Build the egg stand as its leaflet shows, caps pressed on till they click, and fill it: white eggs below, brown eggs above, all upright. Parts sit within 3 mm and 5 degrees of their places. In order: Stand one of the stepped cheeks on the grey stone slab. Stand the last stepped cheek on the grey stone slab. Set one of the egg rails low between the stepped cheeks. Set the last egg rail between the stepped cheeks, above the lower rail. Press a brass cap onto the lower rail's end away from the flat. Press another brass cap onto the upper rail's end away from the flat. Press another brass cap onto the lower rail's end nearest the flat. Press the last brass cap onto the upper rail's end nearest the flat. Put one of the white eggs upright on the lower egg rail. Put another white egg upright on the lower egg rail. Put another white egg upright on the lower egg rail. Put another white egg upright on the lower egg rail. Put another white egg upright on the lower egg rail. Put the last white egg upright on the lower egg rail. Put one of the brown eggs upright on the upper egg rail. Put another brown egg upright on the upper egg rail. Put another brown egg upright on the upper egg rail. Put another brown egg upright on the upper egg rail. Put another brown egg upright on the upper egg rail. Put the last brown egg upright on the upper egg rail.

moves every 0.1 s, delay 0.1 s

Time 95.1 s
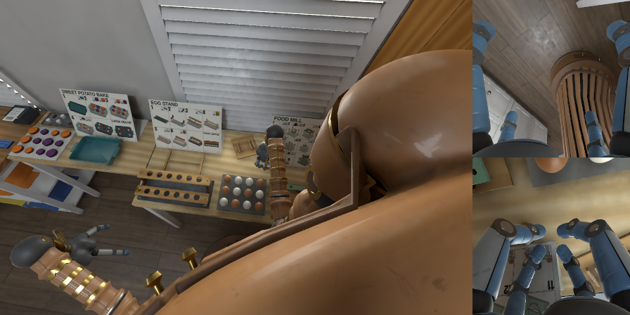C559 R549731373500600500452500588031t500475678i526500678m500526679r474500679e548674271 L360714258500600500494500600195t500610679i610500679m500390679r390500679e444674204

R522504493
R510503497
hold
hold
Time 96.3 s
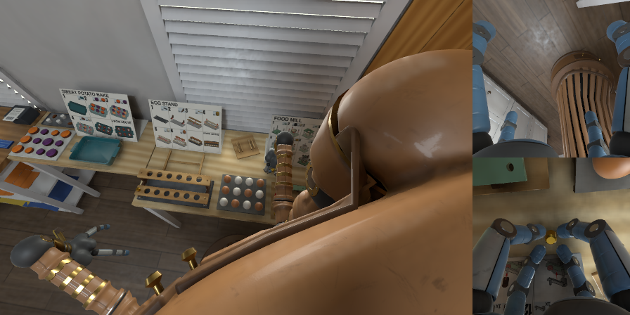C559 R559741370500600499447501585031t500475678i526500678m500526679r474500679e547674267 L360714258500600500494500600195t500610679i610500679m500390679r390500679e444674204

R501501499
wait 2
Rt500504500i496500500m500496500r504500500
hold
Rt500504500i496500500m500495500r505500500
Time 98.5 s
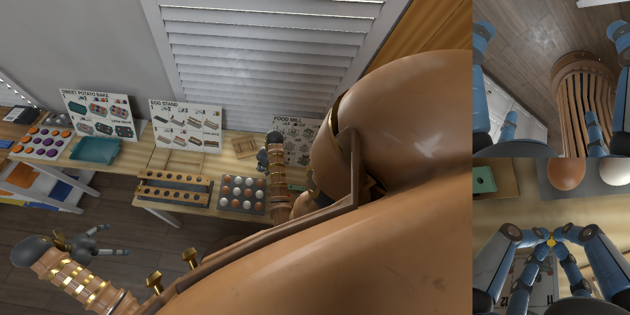C559 R544735369500600500447500585014t500483678i517500678m500517678r483500679e547674266 L360714258500600500494500600195t500610679i610500679m500390679r390500679e443674204

R439485494
R438486494500499501500
R438488495
R438489495500499501500
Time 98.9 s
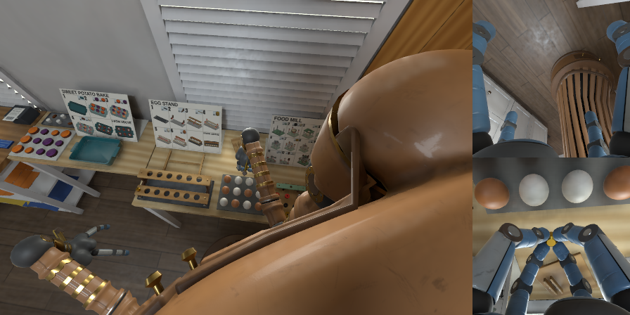C559 R517729367501600500446500584014t500483678i517500678m500517678r483500679e546674269 L360714258500600500494500600195t500610679i610500679m500390679r390500679e444674204

R439488495500498501500
R439487494
R438488494
R437488494499499501500
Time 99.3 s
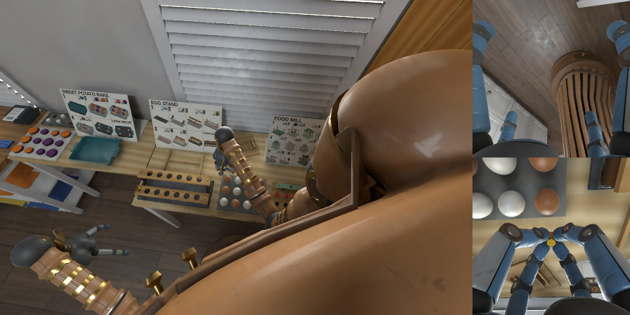C559 R489724365501600501444500583014t500483678i517500678m500517678r483500679e543674279 L361714258500600500494500600195t500610679i610500679m500390679r390500679e444674204

R437487494
R437487494500498502500
R438488495
R439489496
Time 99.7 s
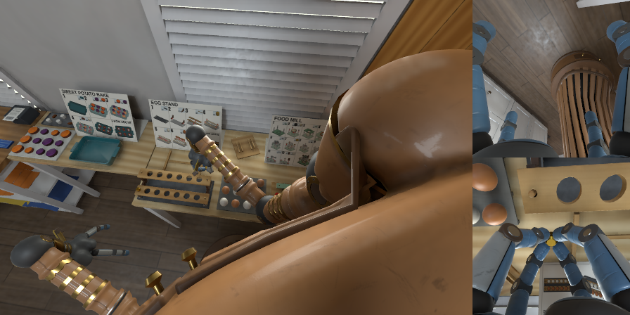C559 R461719363501600500443501582014t500483678i517500678m500517678r483500679e535672294 L361714258500600500494500600195t500610679i610500679m500390679r390500679e444674204

R438490497499499501500
R437490497
R437489495500498502500e462479533
R438488494
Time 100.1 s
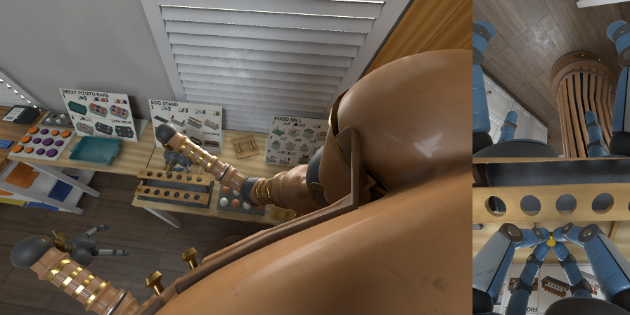C559 R433715361502600500442501581014t500483678i517500678m500517678r483500679e520665310 L361714258500600500494500600195t500610679i610500679m500390679r390500679e444674203

R439487495500499502500
R438487495
R439488494500499502500
R443490494i487500493m500487493r514500492
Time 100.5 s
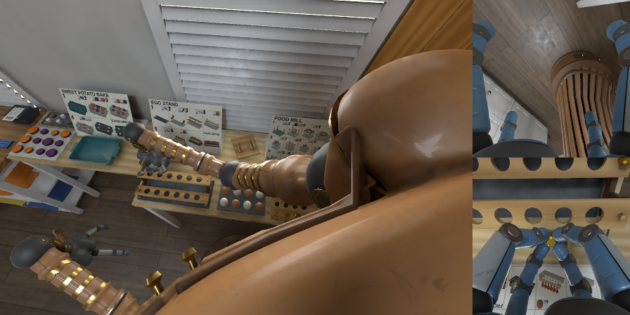C559 R405710358502600500441501580014t500483678i517500678m500517678r483499679e500653321 L361714258500600500494500600195t500610679i610500679m500390679r390500679e444674203

R448491496
R458493497
R471496498
R485499499
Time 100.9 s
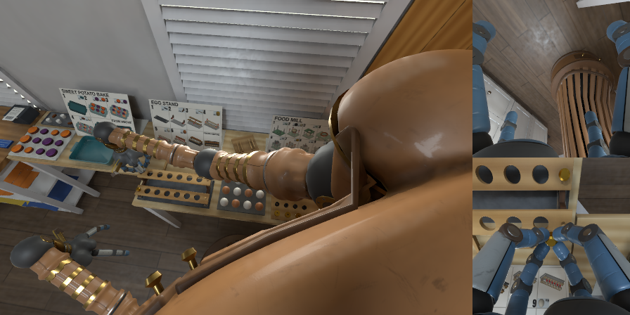C559 R382707356502600500440501580014t500483678i517499678m501517678r483499678e480638323 L361714258500600500494500600195t500610679i610500679m500390679r390500679e445674203

R495499501
R501499501
hold
hold
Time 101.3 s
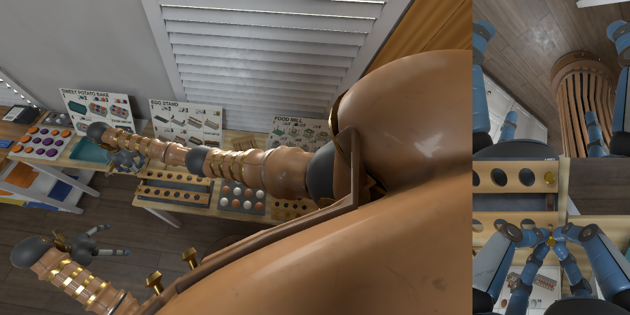C559 R377707356501600500440500580014t500483678i517499678m501517678r483499678e477634323 L361714258500600500494500600195t500610679i610500679m500390679r390500679e445674203

hold
hold
R502499500
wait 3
R503506499
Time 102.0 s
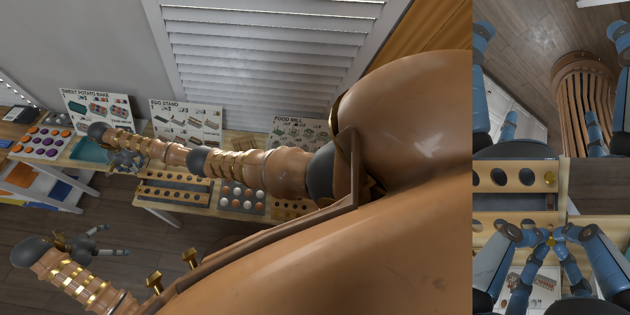C559 R378707356500600500440500580014t500483678i517499678m501517678r483499678e477635323 L361714258500600500494500600195t500610679i610500679m500390679r390500679e445674203

R504513499
R503515499
R501511500
R501505500
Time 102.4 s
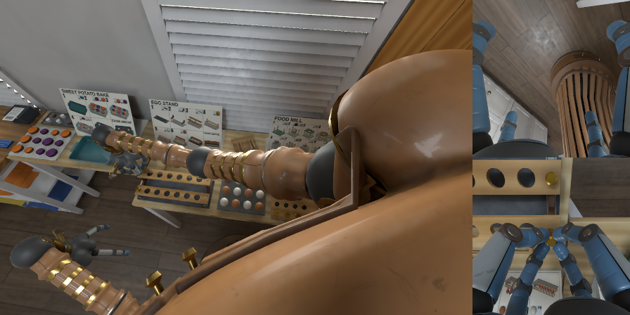C559 R378712356500600500440500580014t500483678i517499678m501517678r483499678e477635323 L361714258500600500494500600195t500610679i610500679m500390679r390500679e445674203

R501500499
R502499499i487502493r514499492
hold
hold
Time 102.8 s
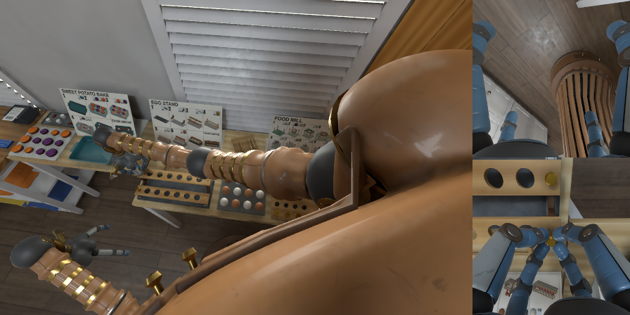C559 R378714356500600500440500580014t500483678i517500678m501517678r483499678e477635322 L361714258500600500494500600195t500610679i610500679m500390679r390500679e445674203

hold
R502499499
R502500499
R502502499
R501502500
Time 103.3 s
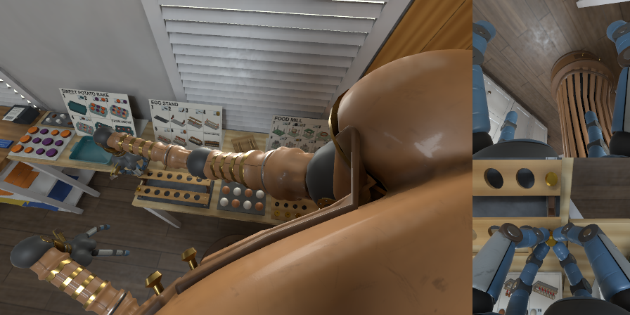C559 R378714356500600500440500580014t500483678i517500678m501517678r483499678e477636322 L361714258500600500494500600195t500610679i610500679m500390679r390500679e445674203

R501502500
R502501499
hold
R502499500
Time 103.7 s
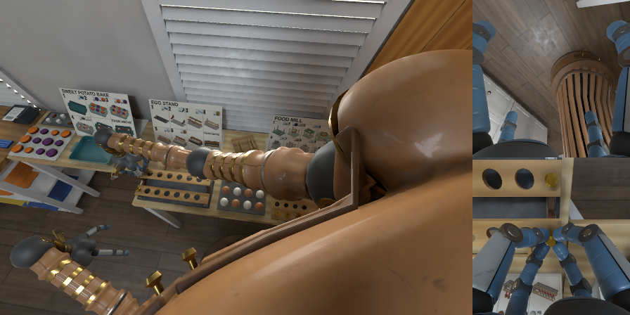C559 R378715356500600500440500580014t500483678i517500678m501517678r483499678e477635322 L361714258500600500494500600195t500610679i610500679m500390679r390500679e445674203

hold
Rt500512494i484501491m499484491r517500490
R501502499t500518489i475501484m499475484r525500483
R501505499t500519488i474501483m499473483r527500482
R502506500
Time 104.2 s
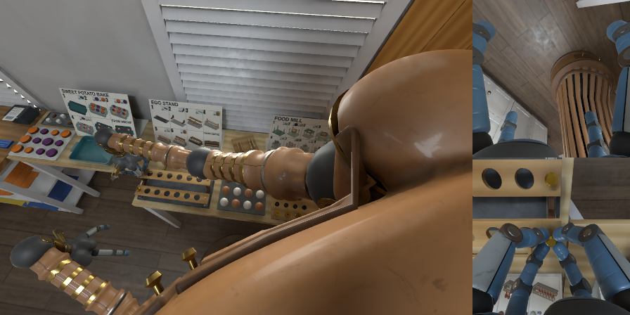C559 R378716356500600500440500580014t500483678i517500678m500517678r484499678e477635322 L361714258500600500494500600195t500610679i610500679m500390679r390500679e445674203

R503505500
R503505500m500473482
R503505500
hold
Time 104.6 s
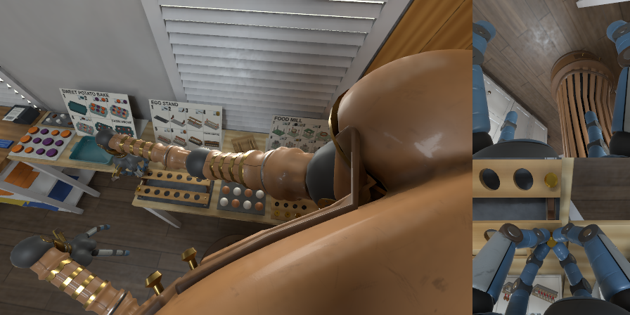C559 R378717357500600500440500580013t500484677i517500678m500517678r484500678e476635322 L361714258500600500494500600195t500610679i610500679m500390679r390500679e444674204

hold
R503499500
R503494500
R503494500
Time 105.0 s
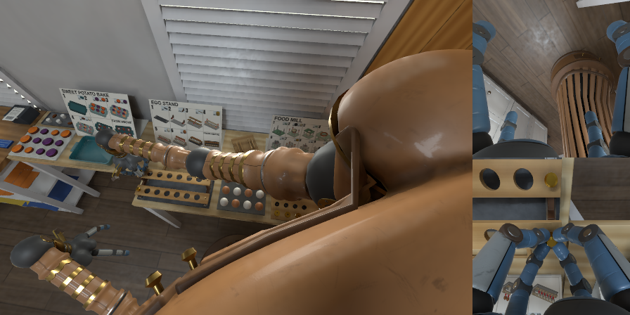C559 R378717356500600500440500580013t500484678i517500678m501517678r484500678e476635322 L361714258501600500494500600195t500610679i610500679m500390679r390500679e445674204

R502495500
hold
hold
hold
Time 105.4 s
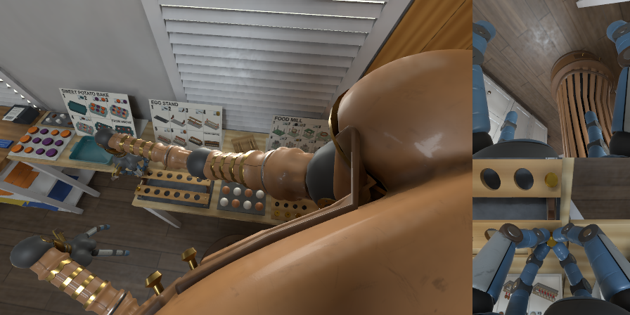C559 R378716356500600500440500580013t500484678i517500678m501517678r484500678e477636322 L361714258500600500494500600195t500610679i610500679m500390679r390500679e445674203

R501499500t500515492i479500487m500478487r522500487
R501501500t500506497i491500496m500491496r509500496
Rt500499500i501500500m500501500r499500500
hold
Rt500499499i501500499m500501499r499500499
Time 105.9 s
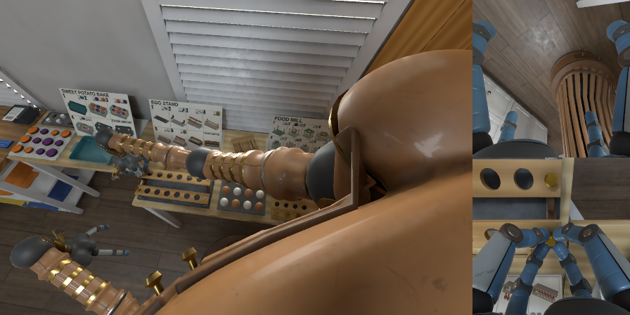C559 R378716356500600500440500580017t500482679i519500679m501518679r482500679e477635322 L361714258500600500494500600195t500610679i610500679m500390679r390500679e445674203

Rt500499499i501500499m500502499r498500499
Rt500495499i505500499m500506499r494500499
Rt500493500i506500500m500507500r493500500
Rt500495501i505500501
R503494499r497500501
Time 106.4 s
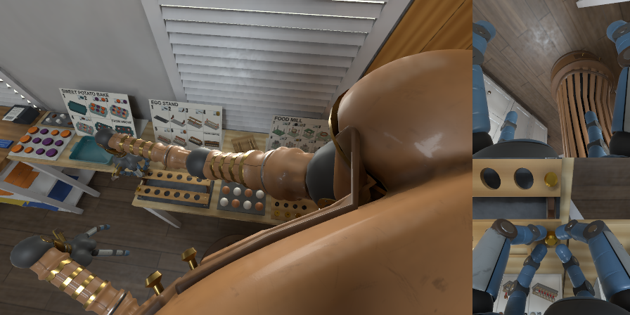C559 R378716356500600500440500580029t500475678i524500678m501524678r476500678e477635322 L361714258500600500494500600195t500610679i610500679m500390679r390500679e445674203

R505485499
R516481499500500501500
R532483499
R548489500
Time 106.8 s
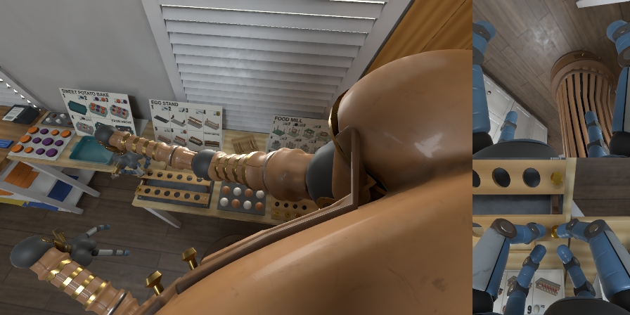C559 R383710356499600500440499580032t500475678i525500678m501526678r474500678e481639322 L361714258501600500494500600195t500610679i610500679m500390679r390500679e445674203

R559493500500500500500e549535496
R565496500501500501500
R568498499
R568500498501500500500
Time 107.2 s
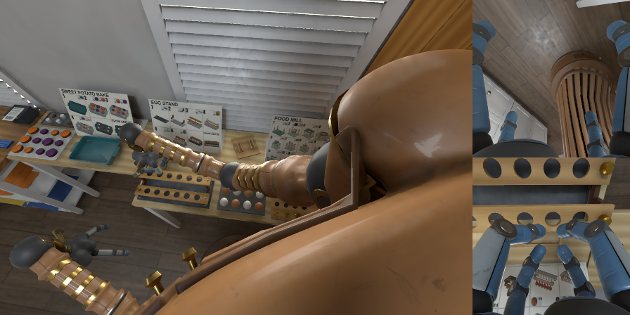C559 R408707356496600502440496580032t500475678i525500678m501526678r474500678e503655319 L361714258501600500494500600195t500610679i610500679m500390679r390500679e444674203

R569501498501501500500
R569502498
R567502498501501499500
R566503498
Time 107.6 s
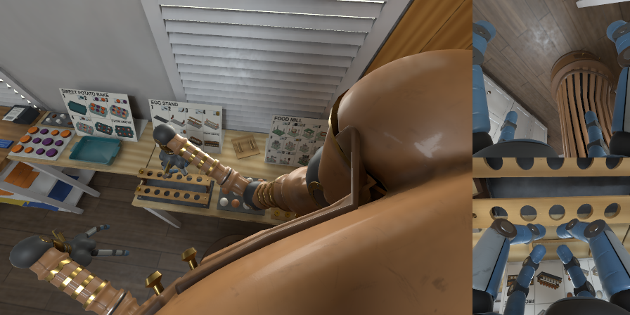C559 R437707355494600503441494580032t500475678i525500678m501526678r474500678e524668305 L361714258501600500494500600195t500610679i610500679m500390679r390500679e444674204

R567504499501501499500
R567504500501501499500
R566503498502501499500
R566503498
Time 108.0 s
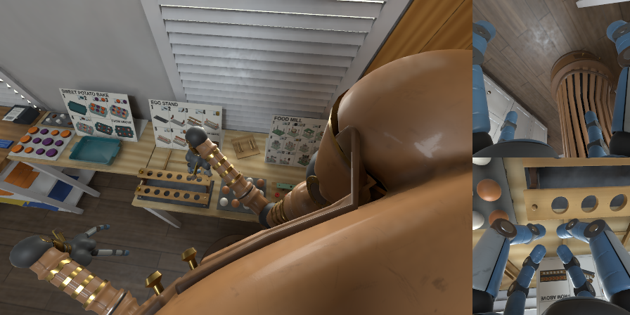C559 R465708355493600505442492581032t500475678i525500678m501526678r474500678e538674285 L361714258501600500494500600195t500610679i610500679m500390679r390500679e444674204

R567503500501501497500
R567503501
R566503500500501497500
R566503500500501497500
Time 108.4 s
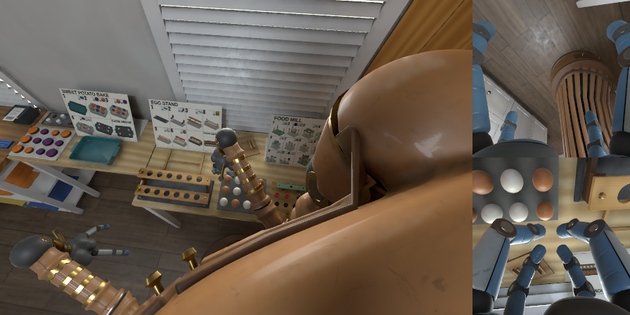C559 R494709355494600507442491581032t500475678i525500678m501526678r474500678e546674267 L361714258501600500494500600195t500610679i610500679m500390679r390500679e444674204

R567503500500501497500
R568503498499501497500
R570503497499501497500
R570503498499501497500
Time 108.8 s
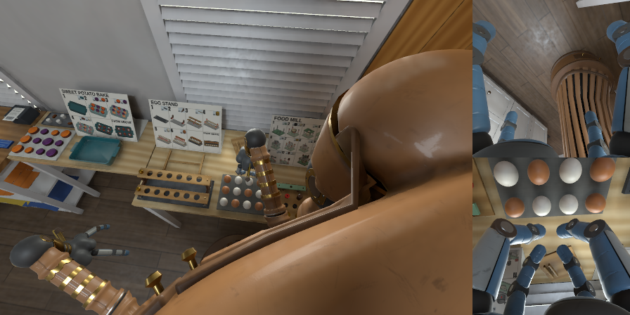C559 R523710354497600506443493582032t500475678i525500678m501526678r474500678e549673256 L360714259501600500494500600195t500610679i610500679m500390679r390500679e444674204

R568503500498501497500
R567502502e497500502
R566502502499501498500e496500504
R565504499
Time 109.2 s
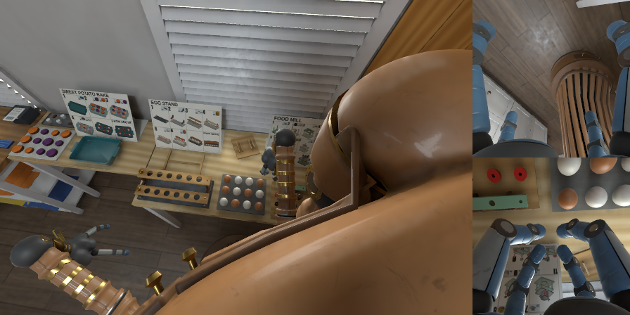C559 R553711354499600504444496583032t500475678i525500678m501526678r474500678e549672252 L360714259500600500494500600195t500610679i610500679m500390679r390500679e443674204

R565505497500501498500
R566504497500501497500
R566503498
R566502499500501498500
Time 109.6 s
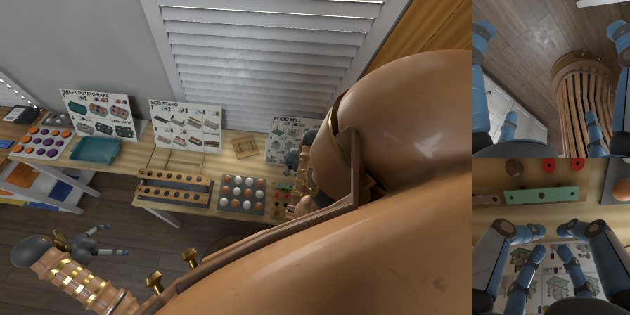C559 R581713354501600504445497583032t500475678i525500678m501526678r474500678e549673256 L360714259500600500494500600195t500610679i610500679m500390679r390500679e443674204

R566501499
R566501499499501498500
R566501498
R565502498499501499500
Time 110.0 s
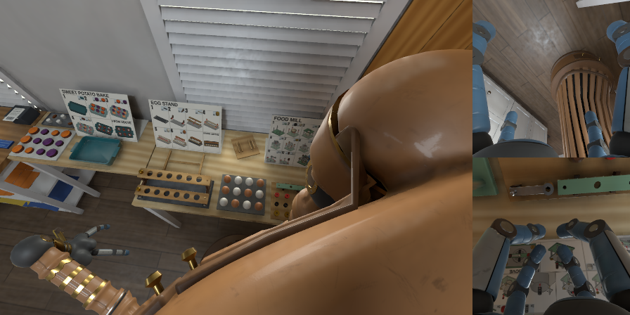C559 R610714353501600503446498584032t500475678i525500678m501526678r474500678e551674268 L360714259500600500494500600195t500610679i610500679m500390679r390500679e443674204

R566503499
R567505500499501499500
R568508500
R568511499499501498500
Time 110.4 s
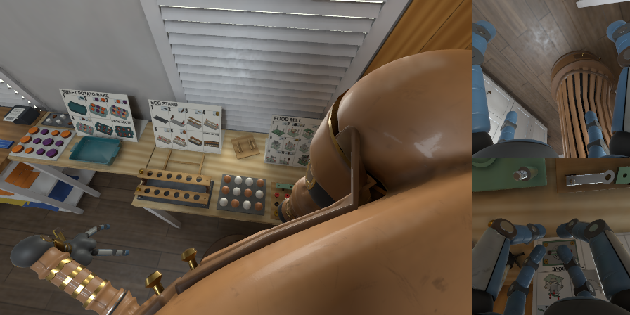C559 R639716352500600502446498584032t500475678i525500678m501526678r474500678e556673290 L360714259500600500494500600195t500610679i610500679m500390679r390500679e443674204

R566514498499501498500
R561518497499500499500
R552525497
R538527497
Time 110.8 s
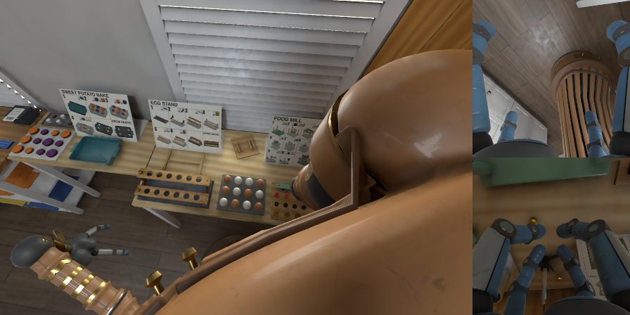C559 R667724351498600501447499585032t500475678i525500678m501526678r474500678e570666311 L360714258500600500494500600195t500610679i610500679m500390679r390500679e443674204

R520524499
R507517500500500498500
R501508500
hold
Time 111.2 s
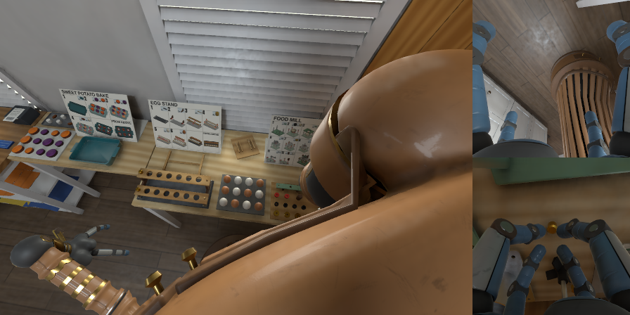C559 R674733351499600500447499585032t500475678i525500678m501526678r474500678e577662316 L360714258500600500494500600195t500610679i610500679m500390679r390500679e443674204

hold
hold
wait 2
R499499498
hold
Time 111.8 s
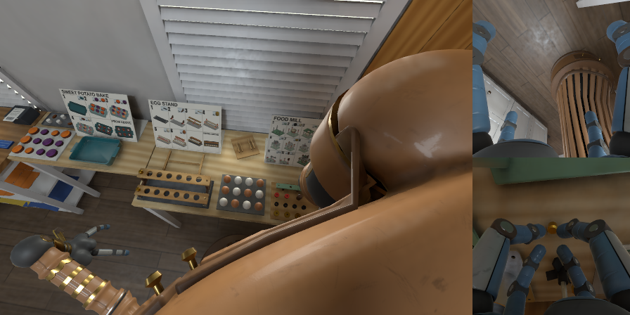C559 R675733351500600500447500585032t500475678i525500678m501526678r474500678e577662315 L360714258500600500494500600195t500610679i610500679m500390679r390500679e443674204

hold
hold
R499509498
R499518497
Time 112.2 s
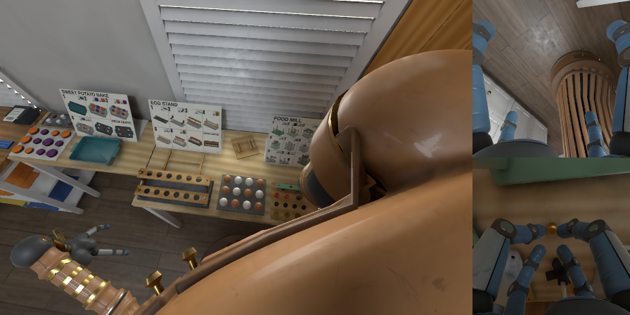C559 R674734351500600500447500585032t500475678i525500678m501526678r474500678e577662315 L360714258500600500494500600195t500610679i610500679m500390679r390500679e443674204

R499519497
R500514498
R500507499
R499501499
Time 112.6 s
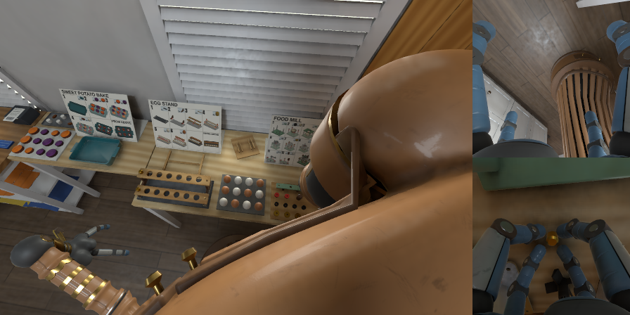C559 R674742350500600500447500585032t500475678i525500678m501526678r474500678e577663314 L360714258500600500494500600195t500610679i610500679m500390679r390500679e443674204

hold
hold
Rt500502500i498500500m499498500r502500500
Rt500504500i496500500m499496500r504500500
Rt500504500
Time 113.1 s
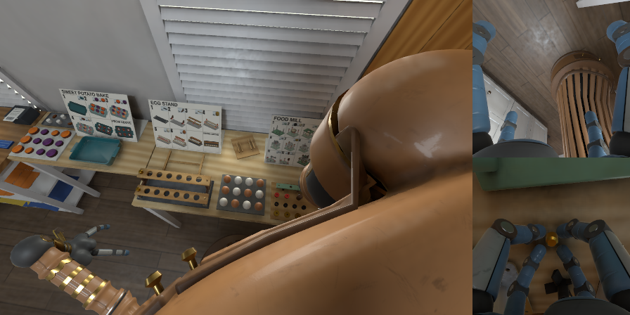C559 R674742350500600500447500585030t500476679i524500678m500525678r475500678e577663314 L360714258500600500494500600195t500610679i610500679m500390679r390500679e443674204

Rt500504500i496500500m500496500r504500500
Rt500504500i496500500m500496500r504500500
Rt500504500i496500500m500496500r504500500
Rt500504500i495500500m500496500r505500500
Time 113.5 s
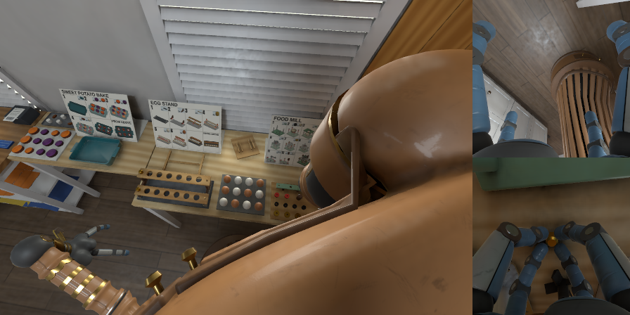C559 R674742350500600500447500585020t500481679i520500679m500520679r480500679e577663314 L360714258500600500494500600195t500610679i610500679m500390679r390500679e443674204

Rt500504500i495500500m500495500r505500500
Rt500500499i499500499m500499499r501500499
Rt500504497i493500496m500493496r506500496e503502494
Rt500508495i488500493m500488493r511500493e505503489
